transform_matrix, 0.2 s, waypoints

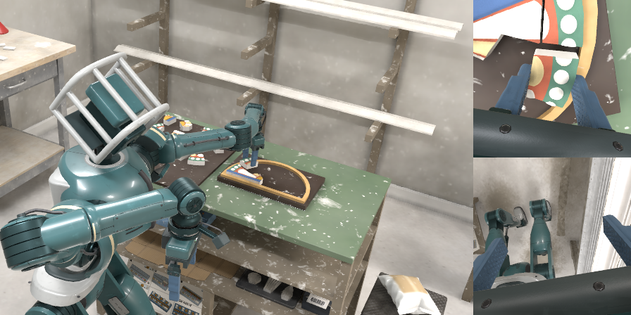R 321 -264 1137, 0 0 -100, 0 -100 0, 110. L 302 711 884, 0 0 -100, -69 72 0, 47. Base. Camera 560 -1143 1965, -14 86 -50, 97 21 8
right matrix: 1.000 0.000 0.000 0.321 0.000 -1.000 0.001 -0.264 0.000 -0.001 -1.000 1.137; gripper: 0.110
left matrix: -0.723 -0.691 0.002 0.302 -0.691 0.723 -0.003 0.711 0.000 -0.003 -1.000 0.884; gripper: 0.047
base: 0.000 0.000 0.000

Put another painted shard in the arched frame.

right matrix: 1.000 0.000 0.000 0.321 0.000 -1.000 0.001 -0.265 0.000 -0.001 -1.000 1.137
left matrix: -0.737 -0.676 0.001 0.300 -0.676 0.737 -0.002 0.711 0.001 -0.002 -1.000 0.874; gripper: 0.037
